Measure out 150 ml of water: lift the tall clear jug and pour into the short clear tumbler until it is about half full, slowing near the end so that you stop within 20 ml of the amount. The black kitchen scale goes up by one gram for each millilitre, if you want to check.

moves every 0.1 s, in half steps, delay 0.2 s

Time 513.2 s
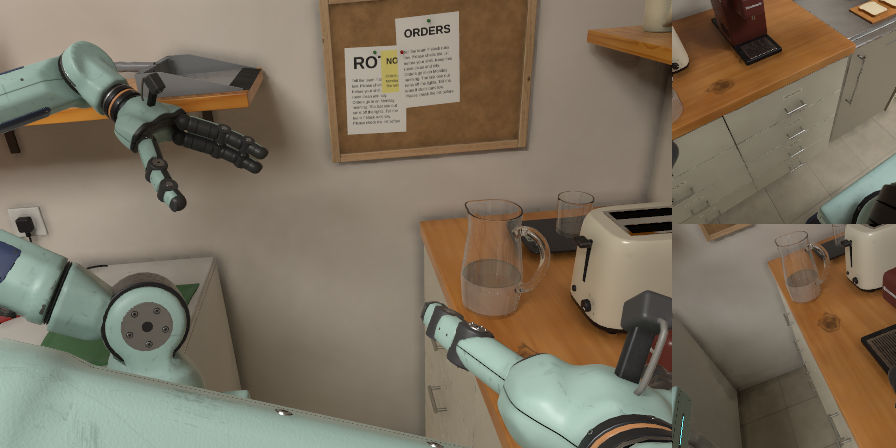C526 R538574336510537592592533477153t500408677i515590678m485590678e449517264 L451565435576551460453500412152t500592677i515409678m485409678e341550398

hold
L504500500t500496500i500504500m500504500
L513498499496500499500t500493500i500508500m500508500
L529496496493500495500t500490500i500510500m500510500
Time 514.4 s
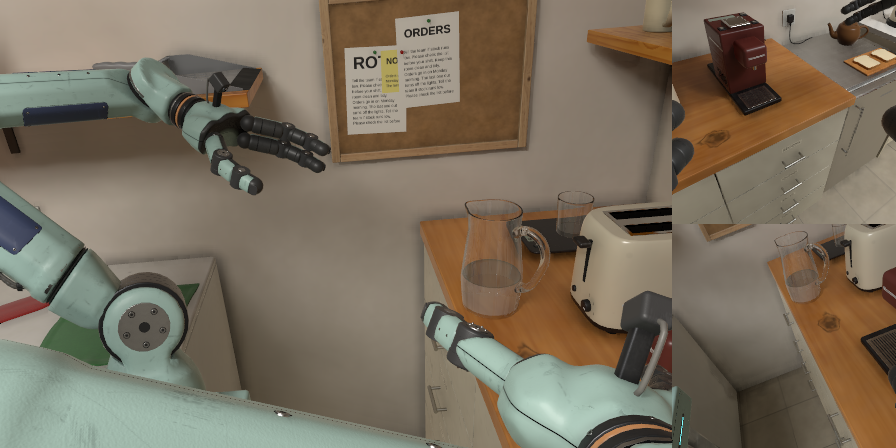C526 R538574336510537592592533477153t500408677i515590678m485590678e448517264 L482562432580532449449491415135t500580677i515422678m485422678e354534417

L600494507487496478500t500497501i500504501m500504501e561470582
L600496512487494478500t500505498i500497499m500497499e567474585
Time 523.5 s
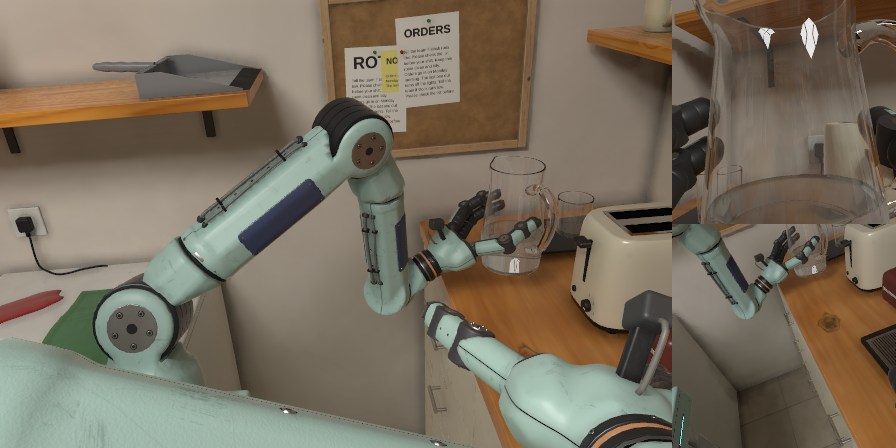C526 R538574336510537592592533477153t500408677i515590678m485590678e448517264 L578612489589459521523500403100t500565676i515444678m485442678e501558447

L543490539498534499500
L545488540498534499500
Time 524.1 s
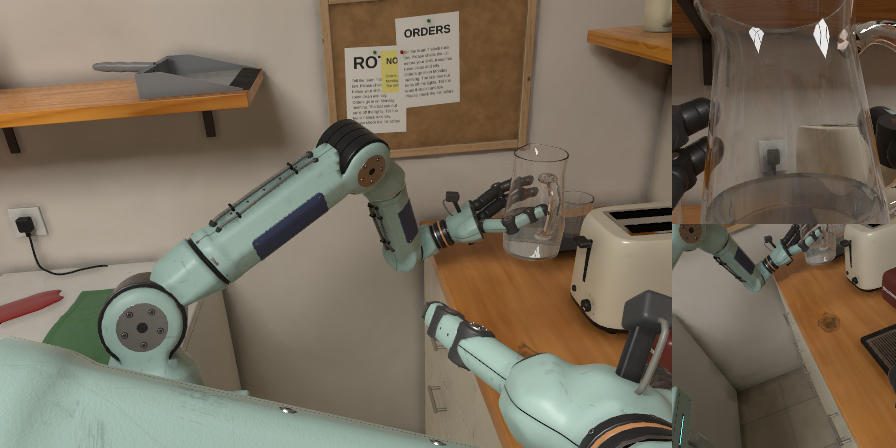C526 R538574336510537592592533477153t500408677i515590678m485590678e448517264 L593611501590459484482499402099t500565676i515444678m485442678e501575462

L530492524491524501500
L528490523491522501500
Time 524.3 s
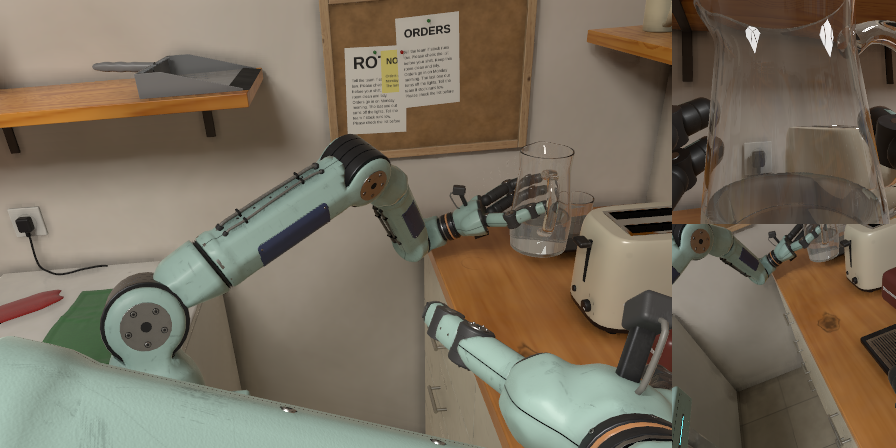C526 R538575336510537592592533477153t500408677i515590678m485590678e448517264 L597612504588459474470497405099t500565676i515444678m485442678e502582466

L525492520491520501500
L520492516491518501500
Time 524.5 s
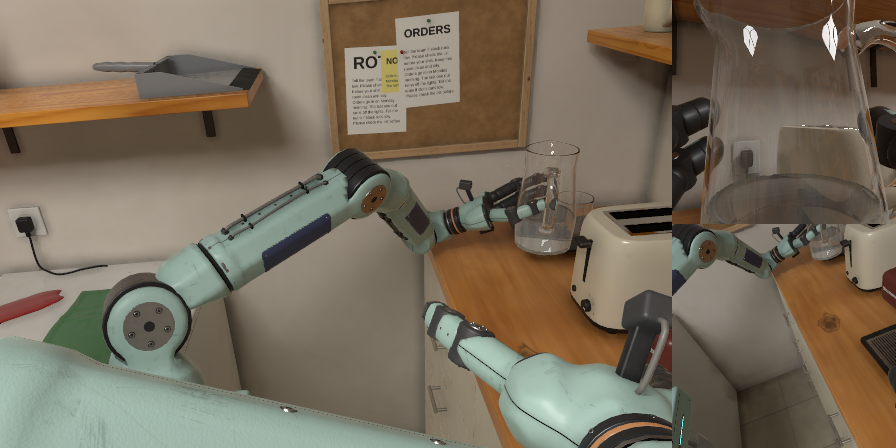C526 R538574336510537592592533477153t500408677i515590678m485590678e448517264 L600612506585459467461494408099t500565676i515444678m485442678e501590470

L517494513490516503500
L515490512489514502500
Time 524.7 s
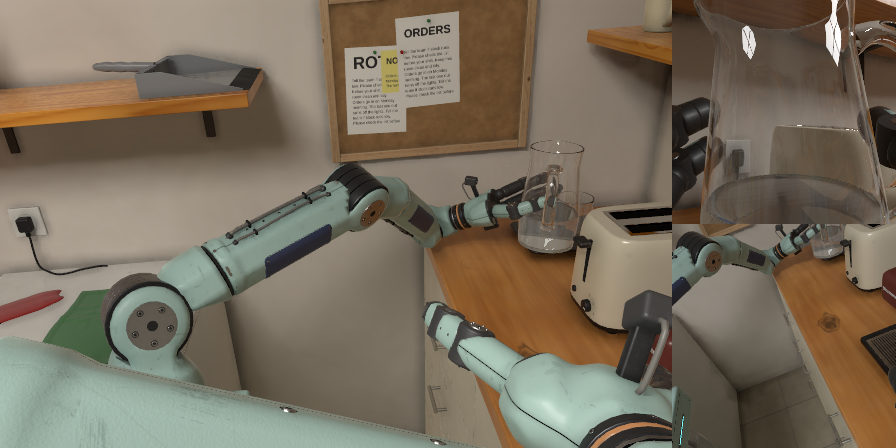C526 R538574336510537592592533477153t500408677i515590678m485590678e448517264 L602612508583459461454492412099t500565676i515444678m485442678e500598473

L512490509486512503500
L511492506485512505500
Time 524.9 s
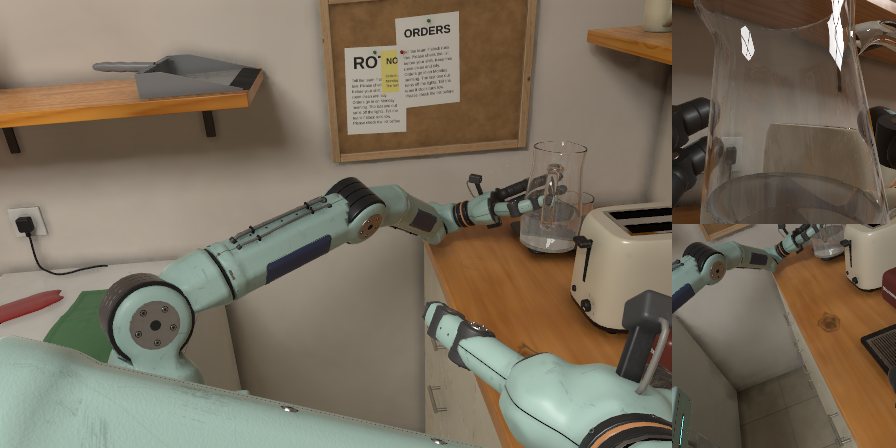C526 R538574336510537592592533477153t500408677i515590678m485590678e448517264 L604613510581460456448488415099t500565676i515444678m485442678e498606476

L509490505485510505500
L506492507480510508500
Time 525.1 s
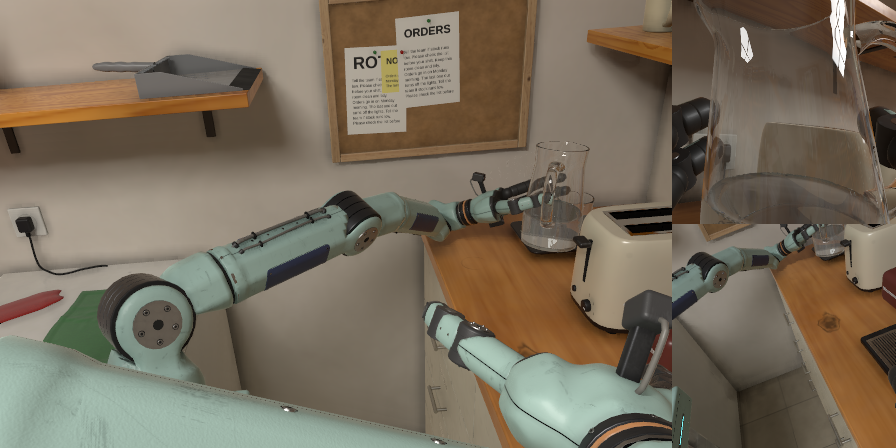C526 R538574336510537592592533477153t500408677i515590678m485590678e448517264 L605613510579460454444484419099t500565676i515444678m485442678e496613478

L505492504474510512500
L504496501473510516500
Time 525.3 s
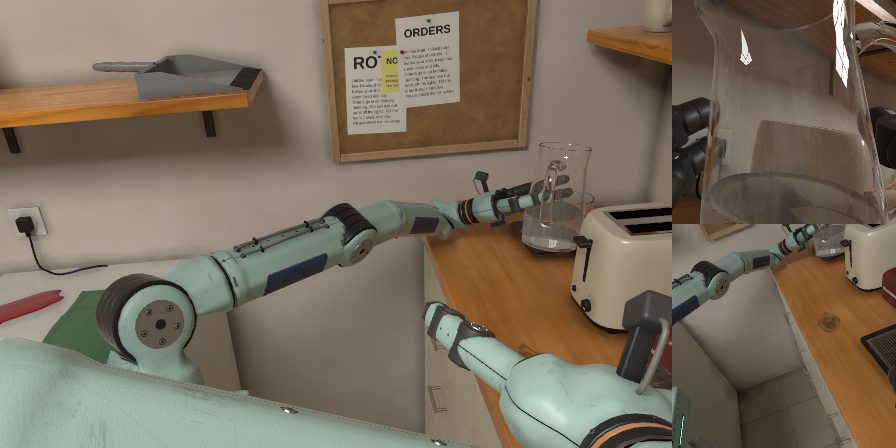C526 R538574336510537592592533477153t500408677i515590678m485590678e448517264 L606613511578460453441478422099t500565676i515444678m485442678e493620480

L504492500475504514500
L502494501480500514500
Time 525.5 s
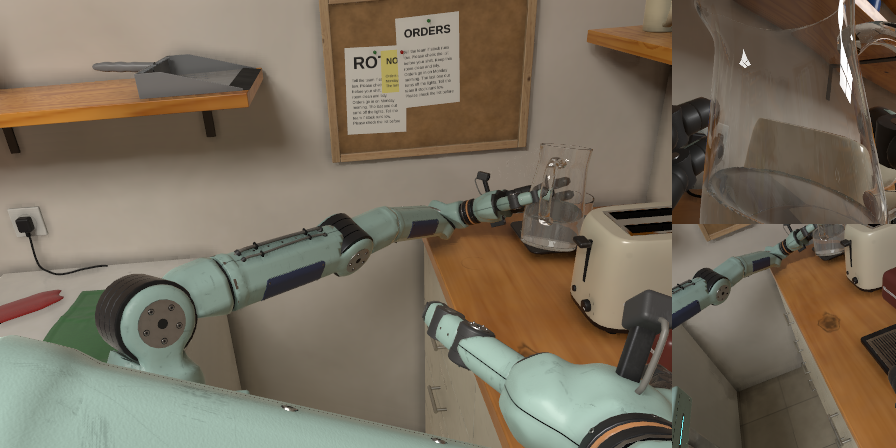C526 R538574336510537592592533477153t500408677i515590678m485590678e448517264 L607614512579460453440468427099t500565676i515444678m485442678e493620480

L501492498480500514500t500464497i500528497m500529497
L500496500475500516500
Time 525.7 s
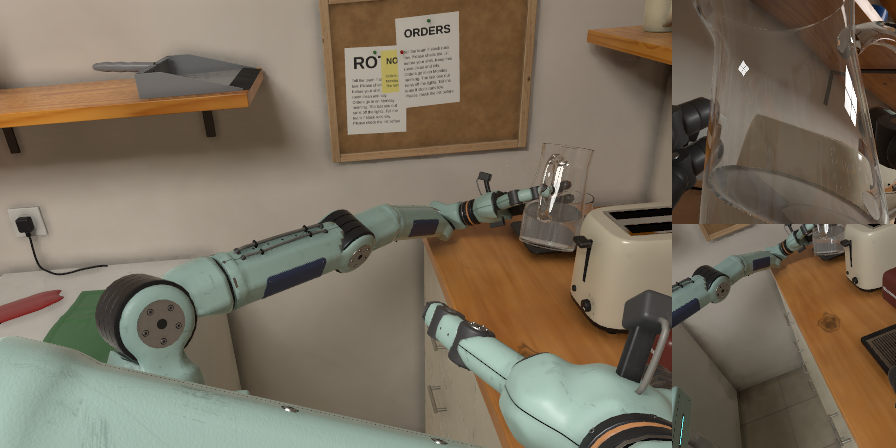C526 R538574336510537592592533477153t500408677i515590678m485590678e448517264 L607615512580460456441459430099t500565676i515444678m485442678e496613478

L503498503471500521500e517442478
L505500504470500523500
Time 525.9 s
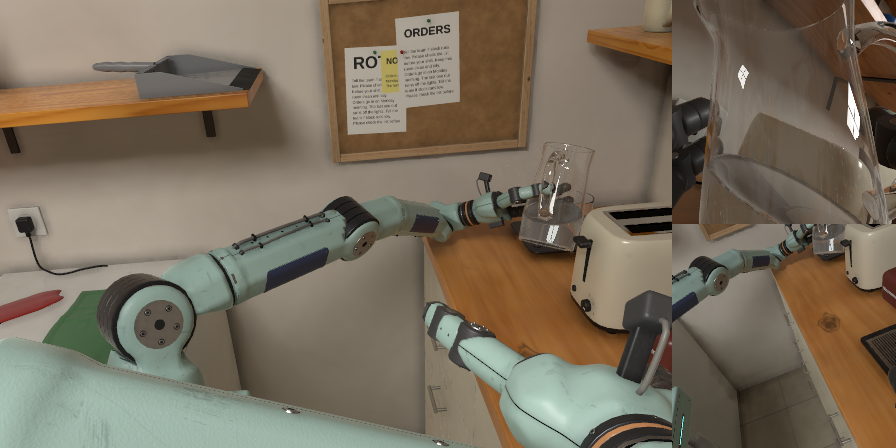C526 R538575336510537592592533477153t500408677i515590678m485590678e448517264 L607615512582461458443451434099t500565676i515444678m485442678e497607477

L506502502468500522500
L504502506469500520500
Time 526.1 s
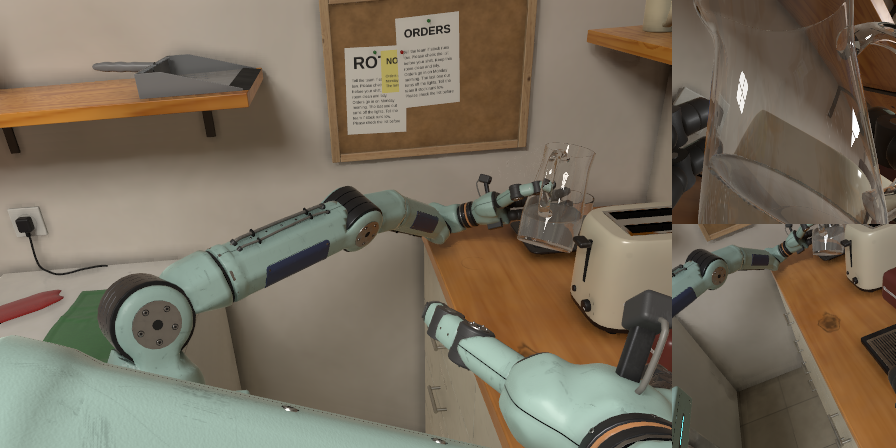C526 R538575336510537592592533477153t500408677i515590678m485590678e448517264 L607616513585464462448440440099t500564676i515443678m485441678e499602475

L506502507471500521500
L506500507473500520500
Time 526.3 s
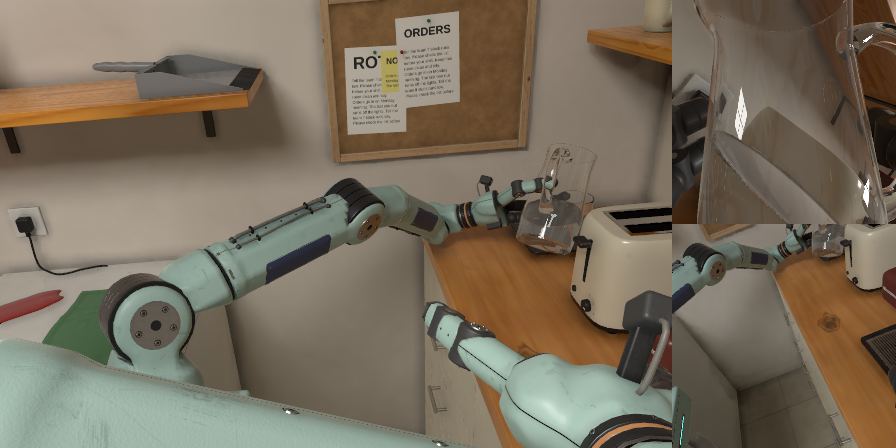C526 R538574336510537592592533477153t500408677i515590678m485590678e448517264 L608617513588466466453429447099t500564676i515443678m485441678e499598474

L505500504479500518500
L503496503482500515500
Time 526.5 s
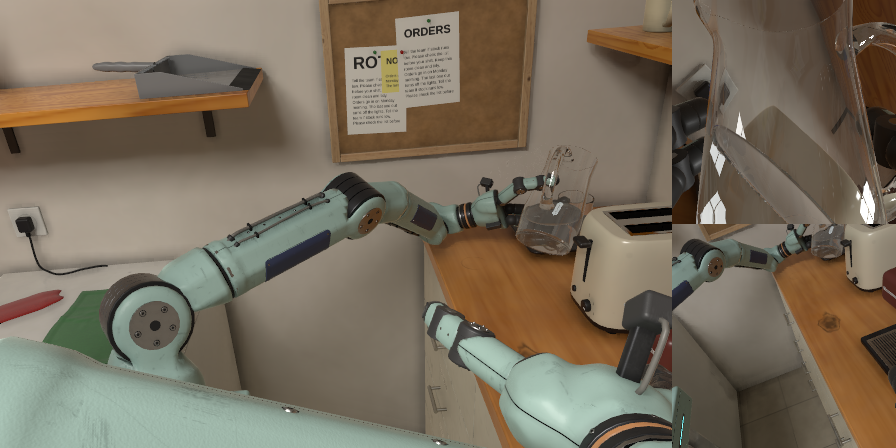C526 R538574336510537592592533477153t500408677i515590678m485590678e448517264 L609618515590470470458421455099t500563676i515443678m485440678e499596473

L501494503485500512500
L501494503489500507500
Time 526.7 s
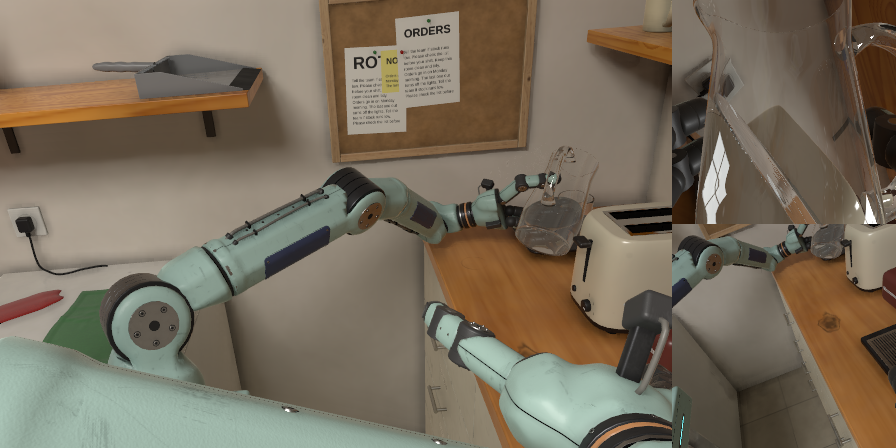C526 R538575336510537592592533477153t500408677i515590678m485590678e448517264 L609619515592472472463416460099t500563676i515442678m485440678e499594473

L500492500494500504500
hold
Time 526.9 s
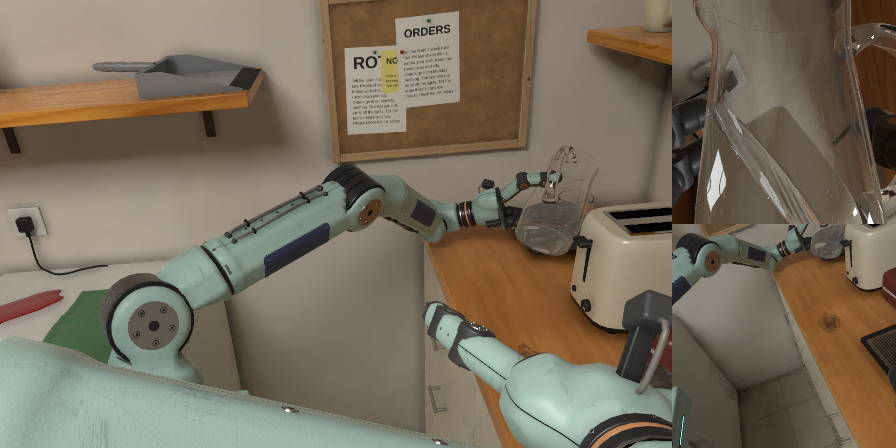C526 R538574336510537592592533477153t500408677i515590678m485590678e448517264 L610619516593474473465413464099t500563676i515442678m485440678e499593473

L499490497497500503500t500467497i500531497m500533497
hold
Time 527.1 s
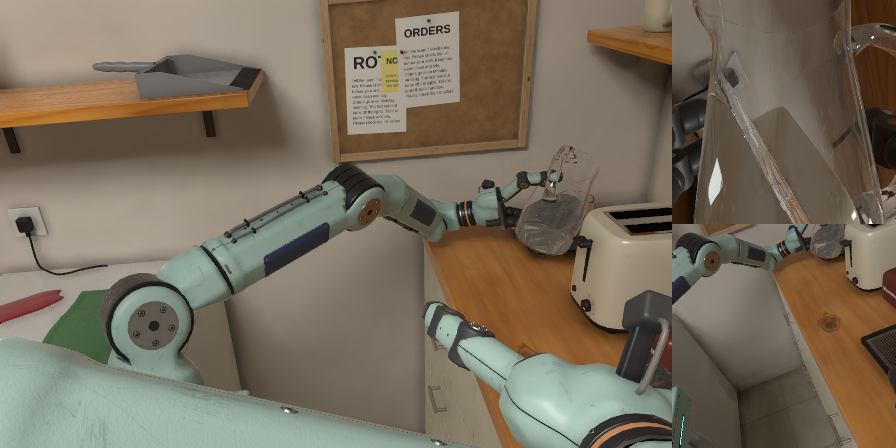C526 R538575336510537592592533477153t500408677i515590678m485590678e448517264 L610620516593475473466413465099t500563676i515442678m485439678e499592472

hold
hold
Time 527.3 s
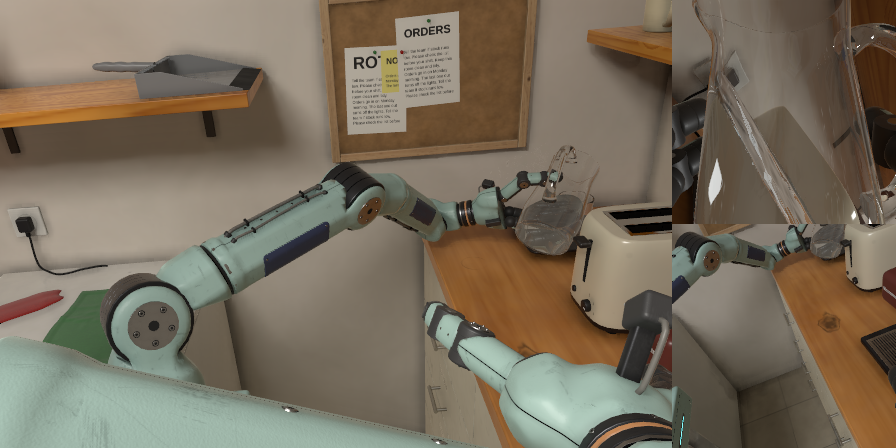C526 R538574336510537592592533477153t500408677i515590678m485590678e448517264 L610619516593475473466412465099t500563676i515442678m485440678e499592472

hold
hold
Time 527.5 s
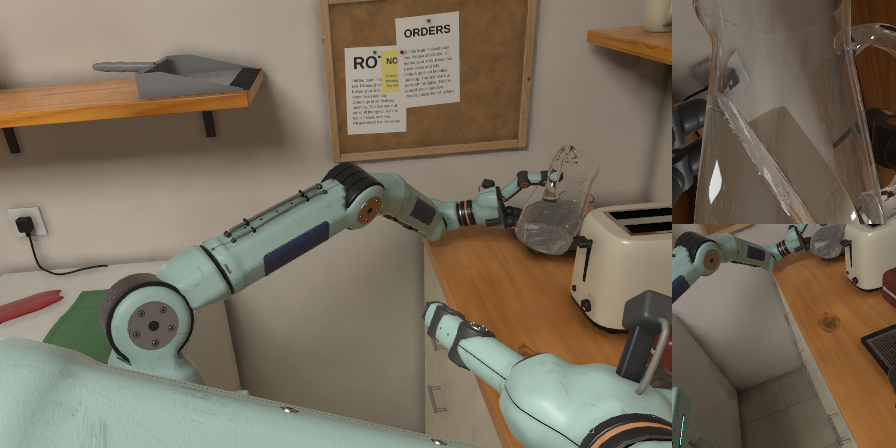C526 R538575336510537592592533477153t500408677i515590678m485590678e448517264 L610619516593475473466412465099t500563676i515442678m485440678e499592472

hold
hold
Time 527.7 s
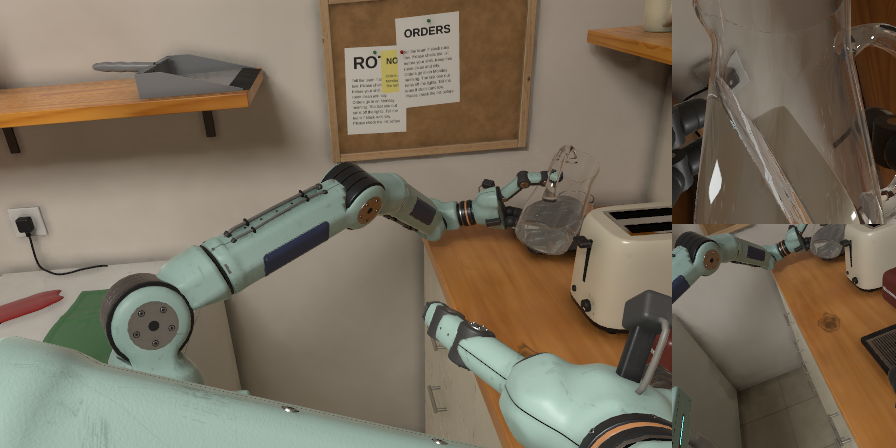C526 R538575336510537592592533477153t500408677i515590678m485590678e448517264 L610619516593475473466412465099t500563676i515442678m485440678e499592472

hold
hold
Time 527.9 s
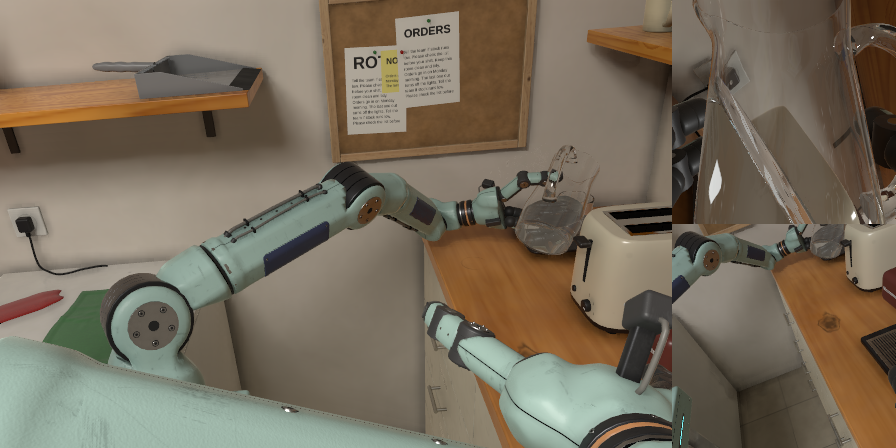C526 R538575336510537592592533477153t500408677i515590678m485590678e448517264 L610619516593475473466412465099t500563676i515442678m485440678e499592472

hold
hold
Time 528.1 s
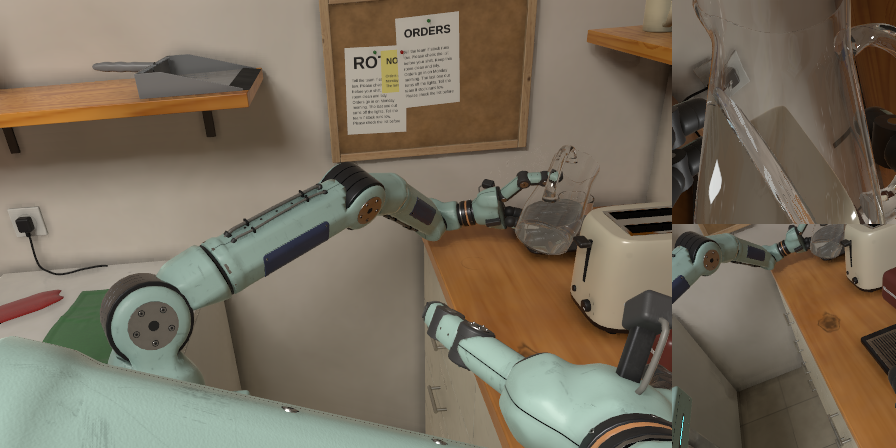C526 R538575336510537592592533477153t500408677i515590678m485590678e448517264 L610619516593475473466412465099t500563676i515442678m485440678e499592472

hold
hold
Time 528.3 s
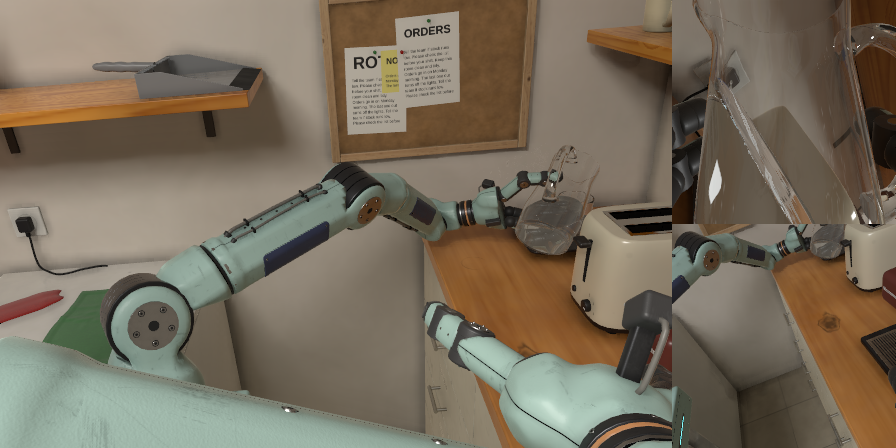C526 R538575336510537592592533477153t500408677i515590678m485590678e448517264 L610619516593475473466412465099t500563676i515442678m485440678e499592472

hold
hold
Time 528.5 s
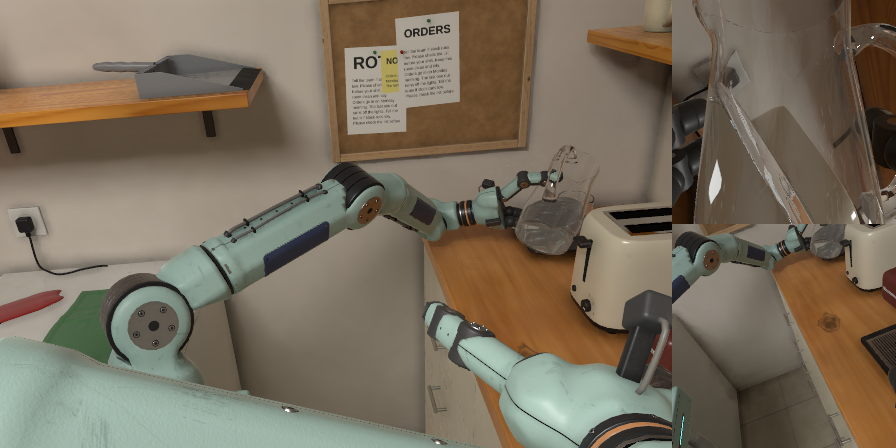C526 R538575336510537592592533477153t500408677i515590678m485590678e448517264 L610619516593475473466412465099t500563676i515442678m485440678e499592472

hold
hold
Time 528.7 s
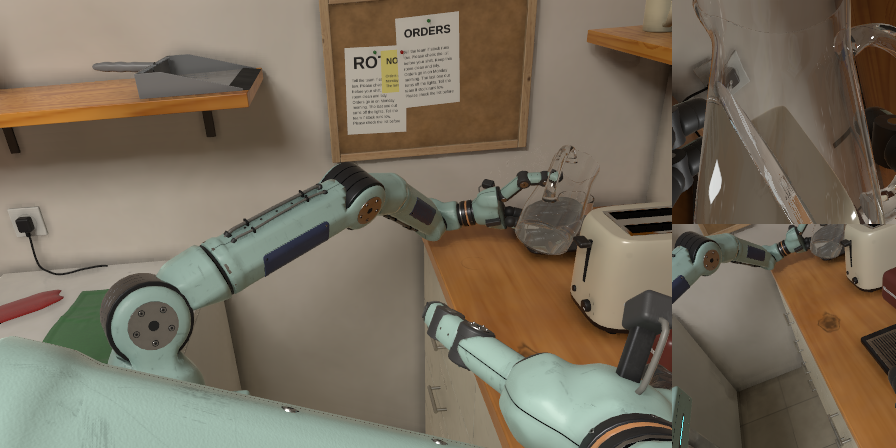C526 R538575336510537592592533477153t500408677i515590678m485590678e448517264 L610619516593475473466412465099t500563676i515442678m485440678e499592472

hold
L500492500492500505500
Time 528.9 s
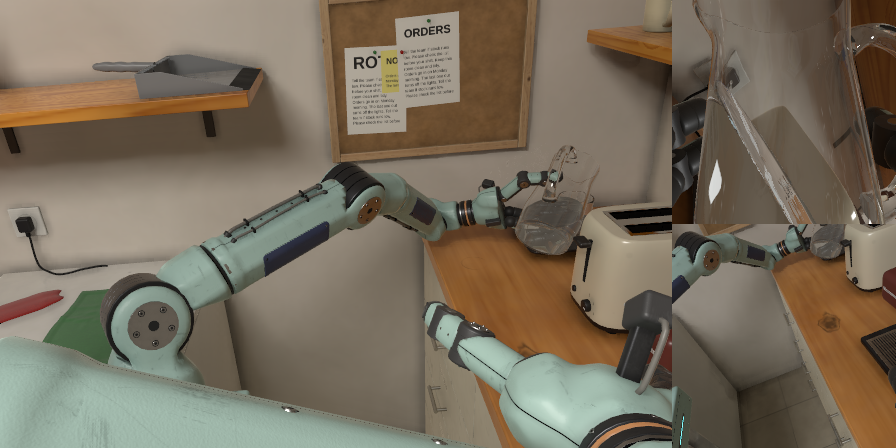C526 R538575336510537592592533477153t500408677i515590678m485590678e448517264 L610619516593475473466412465099t500563676i515442678m485440678e499592472

L501490503486500508500
L501488503486500510500
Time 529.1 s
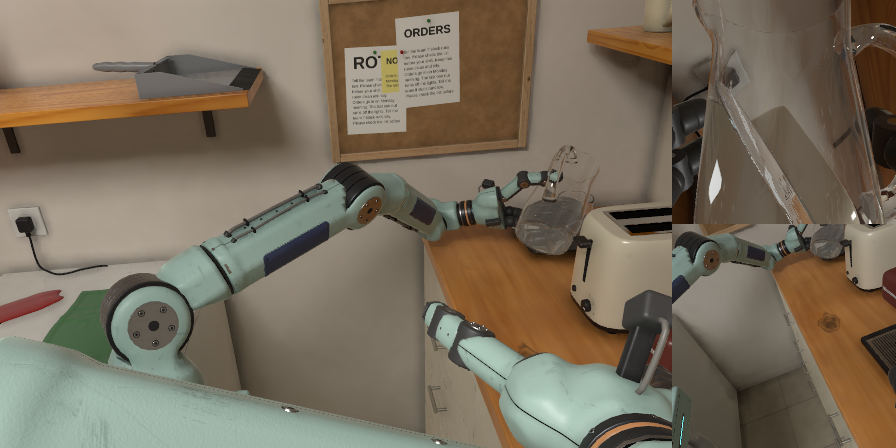C526 R538575336510537592592533477153t500408677i515590678m485590678e448517264 L610619516593475473467412466099t500563676i515442678m485440678e499592472

L502490501486500510500e505484491
L502488501488500508500
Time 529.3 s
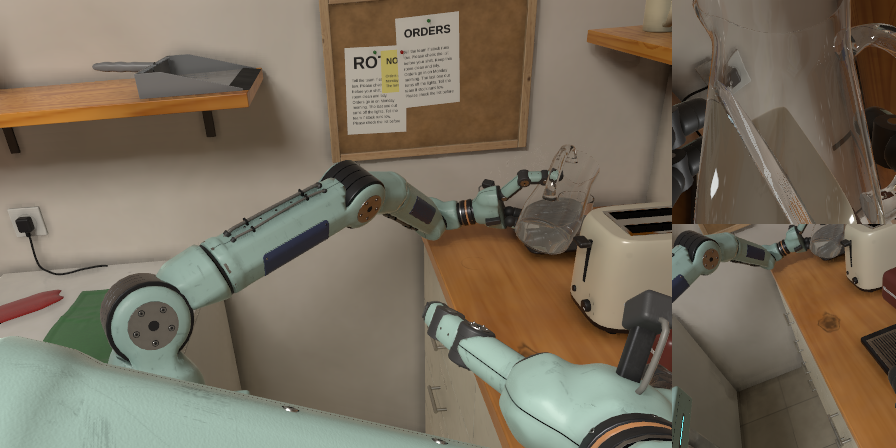C526 R538574336510537592592533477153t500408677i515590678m485590678e448517264 L610619516594476474469410470099t500563676i515442678m485440678e499590472

L503488499488500508500
L500486500489500507500
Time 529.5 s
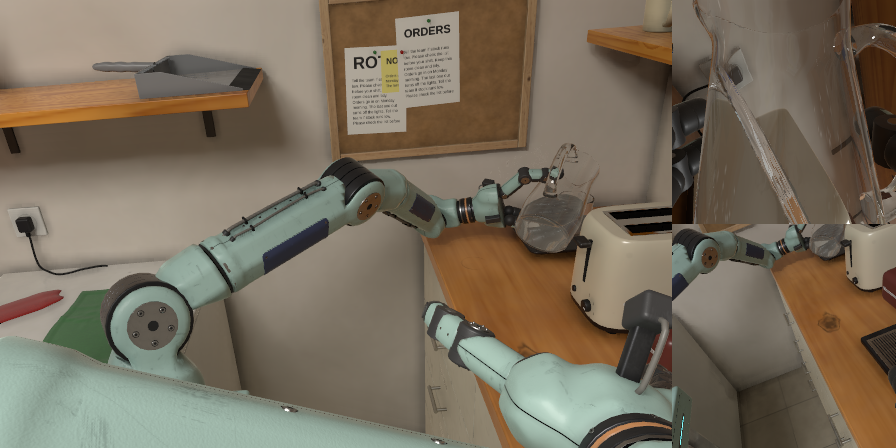C526 R538574336510537592592533477153t500408677i515590678m485590678e449517264 L610619517594478475472408474099t500563676i515442678m485440678e500589471

L498488499492500505500
L498488499494500504500t500465496m500532497
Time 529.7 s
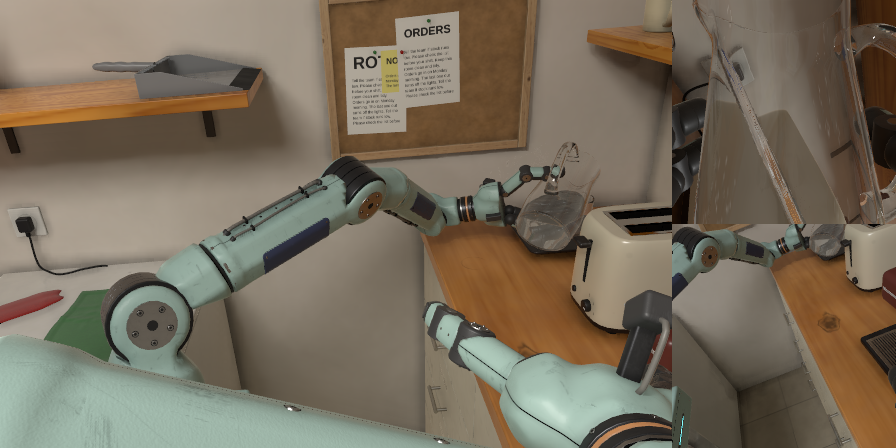C526 R538575336510537592592533477153t500408677i515590678m485590678e449517264 L611619517595480475474406477099t500563676i515442678m485439678e500588471

L500490500
L500490500497500503500
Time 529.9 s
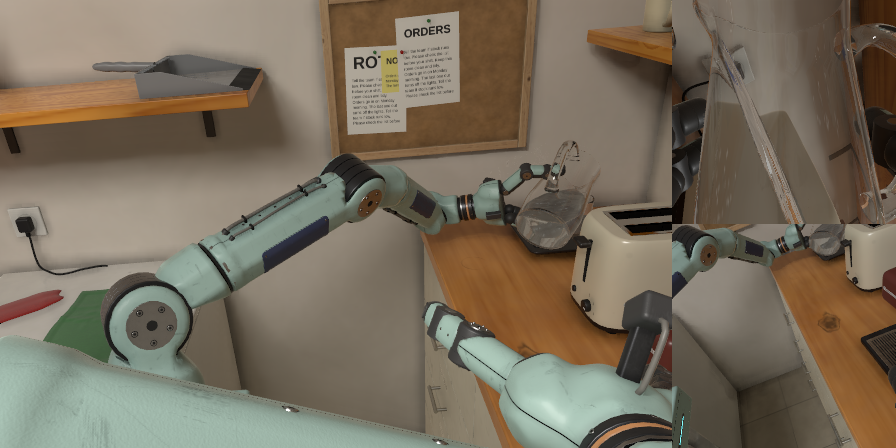C526 R538575336510537592592533477153t500408677i515590678m485590678e449517264 L611618517595481476475406478099t500563676i515442678m485439678e499587471

hold
hold
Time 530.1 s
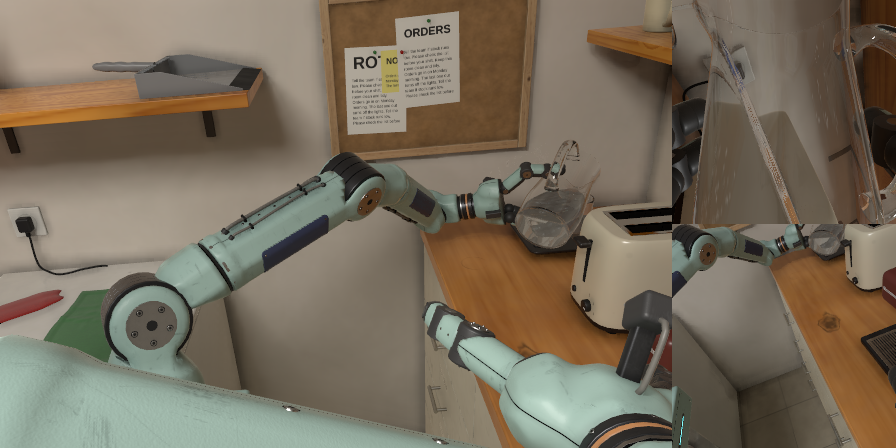C526 R538575336510537592592533477153t500408677i515590678m485590678e449517264 L611618517595481476476405479099t500562676i515441678m485439678e499587471

hold
hold
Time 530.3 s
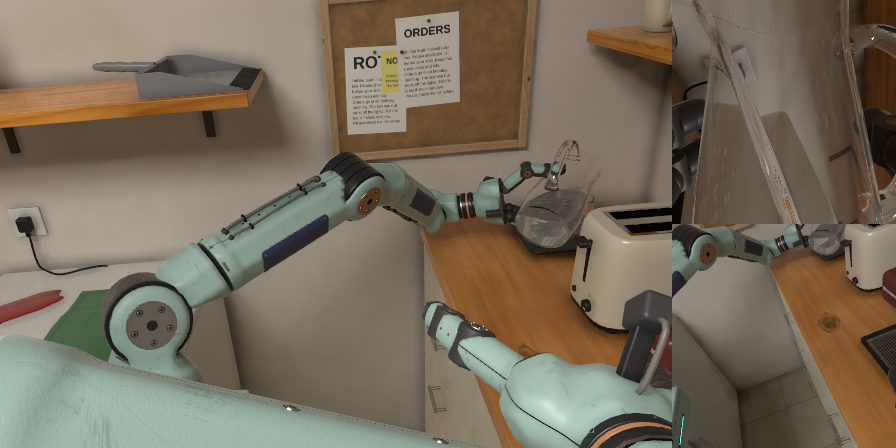C526 R538575336510537592592533477153t500408677i515590678m485590678e449517264 L611618517595481476476405479099t500562676i515441678m485439678e499587471

hold
L499492497495500502500
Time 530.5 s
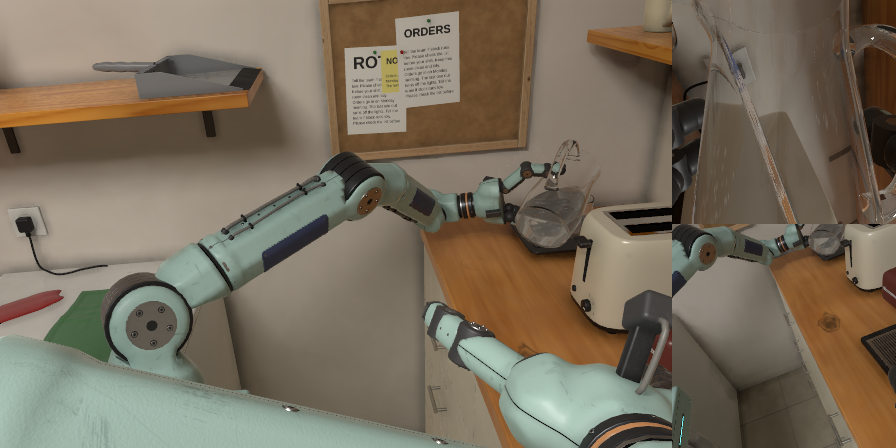C526 R538575336510537592592533477153t500408677i515590678m485590678e449517264 L611618517595482476476405479099t500562676i515441678m485439678e499587471

L499490497492500504500
hold
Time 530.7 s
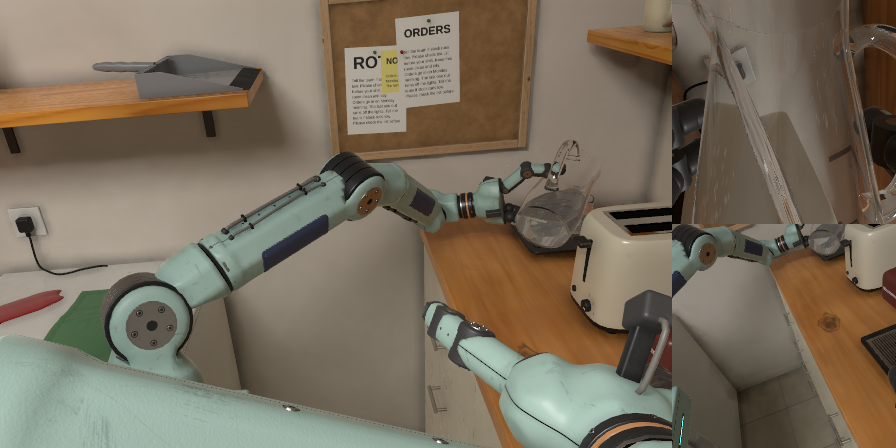C526 R538575336510537592592533477153t500408677i515590678m485590678e449517264 L611618517595482476476405479099t500562676i515441678m485439678e499587471

hold
hold
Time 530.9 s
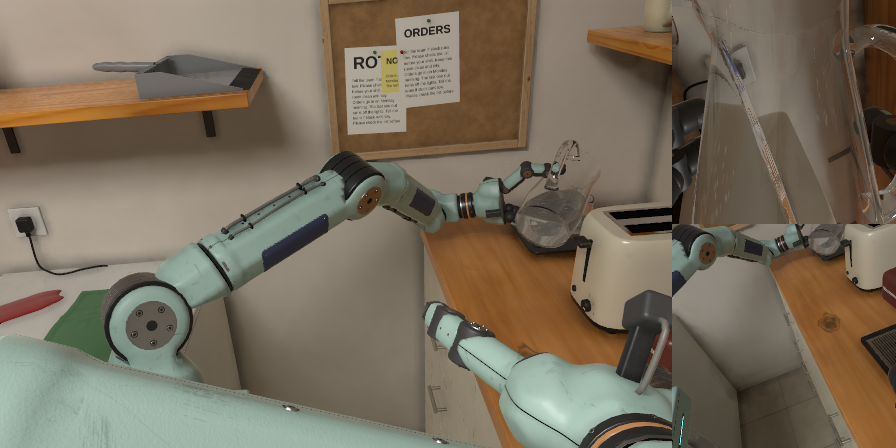C526 R538575336510537592592533477153t500408677i515590678m485590678e449517264 L611618517595482476477405481099t500562676i515441678m485439678e499586470

hold
L498490499497500503500
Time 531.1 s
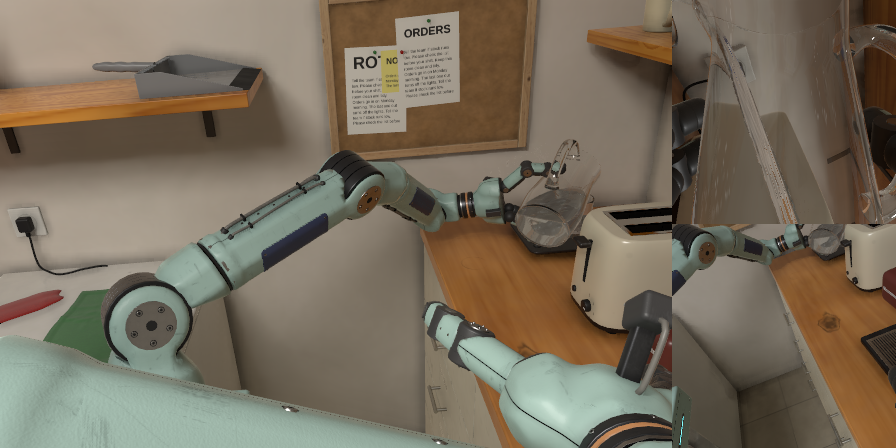C526 R538575336510537592592533477153t500408677i515590678m485590678e449517264 L611618517595482476477405481099t500562676i515441678m485439678e499586470

hold
L501490498495500502500
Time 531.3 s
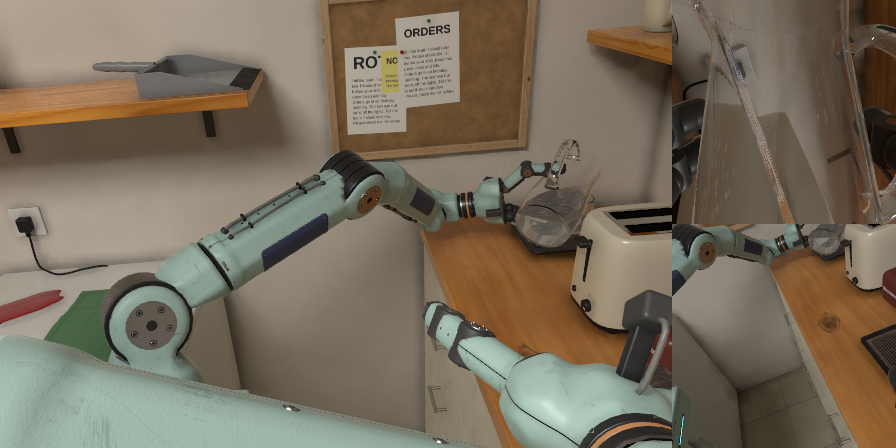C526 R538575336510537592592533477153t500408677i515590678m485590678e449517264 L611618517595482476477404481099t500562676i515441678m485439678e499586470

L501492498
hold
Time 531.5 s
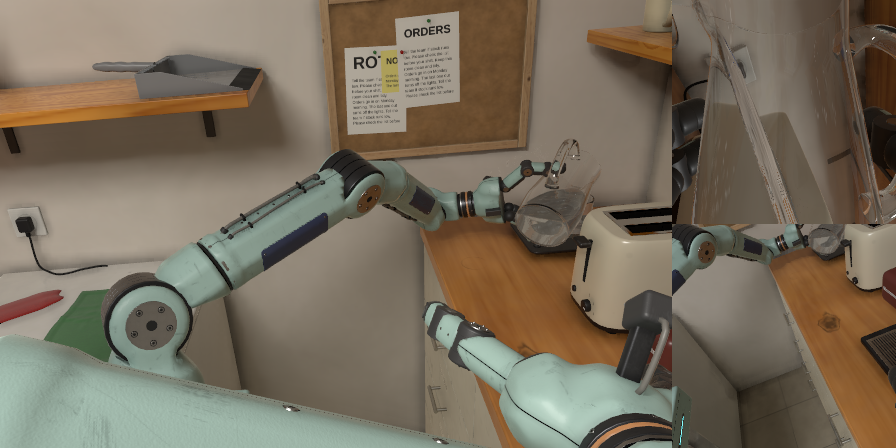C526 R538574336510537592592533477153t500408677i515590678m485590678e449517264 L611617517596483476478404481099t500562676i515441678m485439678e499586470

hold
hold
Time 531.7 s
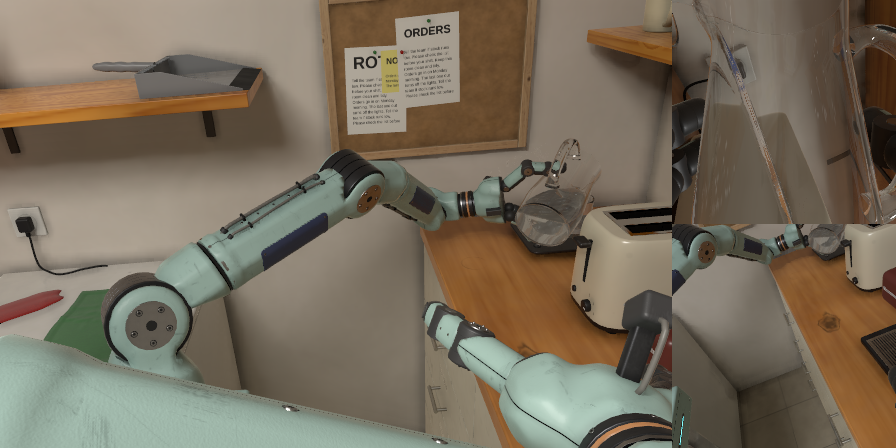C526 R538575336510537592592533477153t500408677i515590678m485590678e449517264 L611617517596483477478404482099t500562676i515441678m485439678e499586470

hold
hold
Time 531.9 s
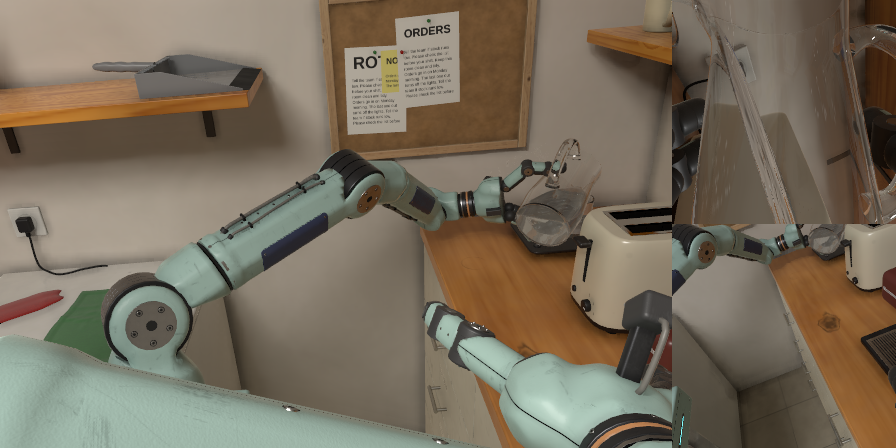C526 R538574336510537592592533477153t500408677i515590678m485590678e449517264 L611617517596483477478404482099t500562676i515441678m485439678e499586470

L497490497
hold
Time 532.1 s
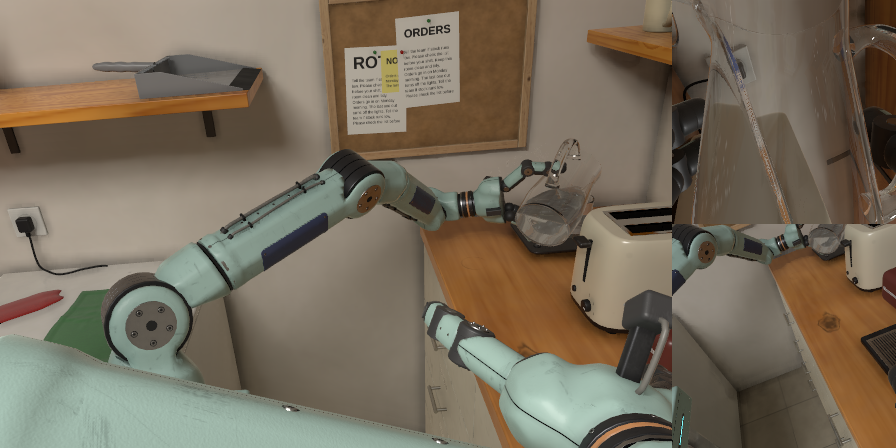C526 R538575336510537592592533477153t500408677i515590678m485590678e449517264 L611617517596483477478404482099t500562676i515441678m485439678e499586470

hold
hold
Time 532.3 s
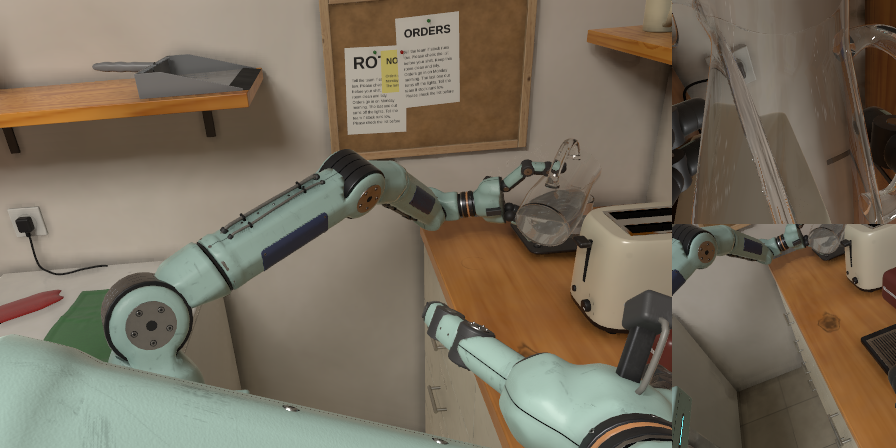C526 R538575336510537592592533477153t500408677i515590678m485590678e449517264 L611617517596482477478404482099t500562676i515441678m485439678e499585470

hold
L500492500
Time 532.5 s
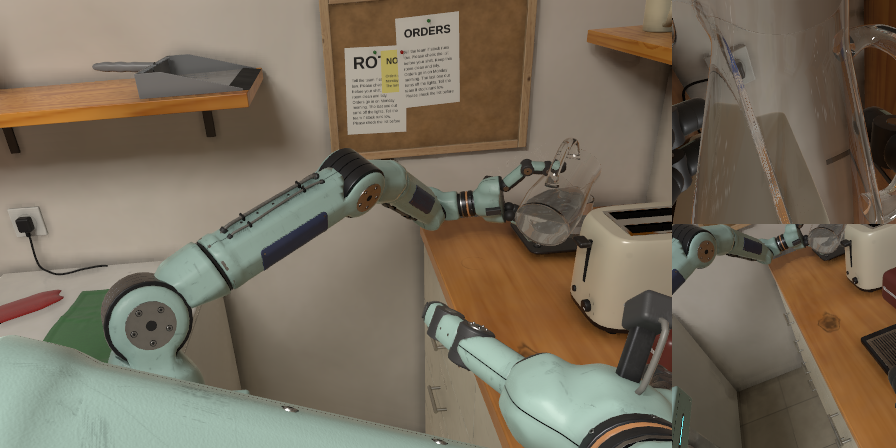C526 R538574336510537592592533477153t500408677i515590678m485590678e449517264 L611617517596482477478404482099t500562676i515441678m485439678e499585470

L500490500497500503500
hold
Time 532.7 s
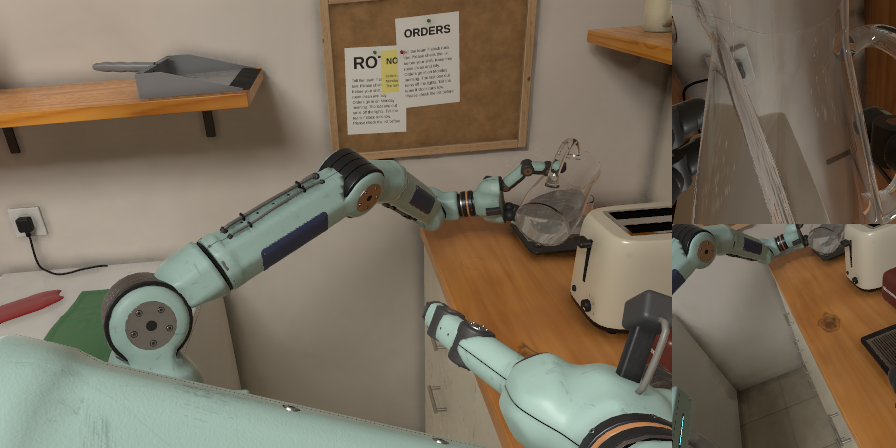C526 R538575336510537592592533477153t500408677i515590678m485590678e449517264 L611617517596483477478404482099t500562676i515441678m485439678e499585470

hold
hold
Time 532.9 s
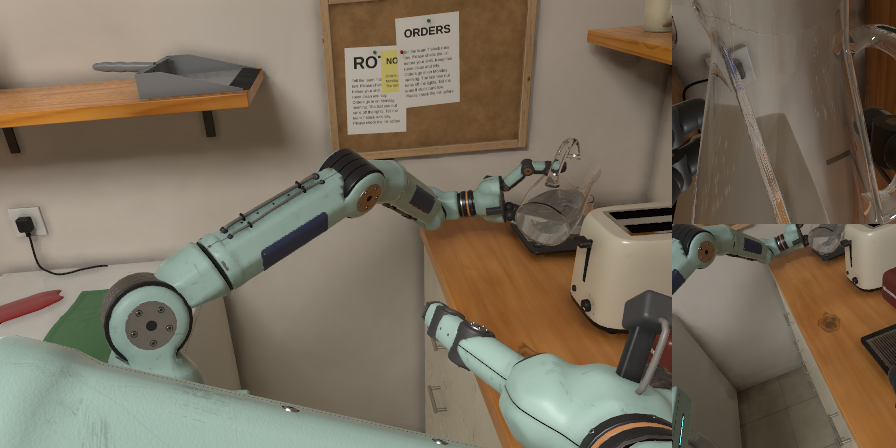C526 R538575336510537592592533477153t500408677i515590678m485590678e449517264 L611617518596483477479404483099t500562676i515441678m485439678e499585470

hold
L498492499495500502500
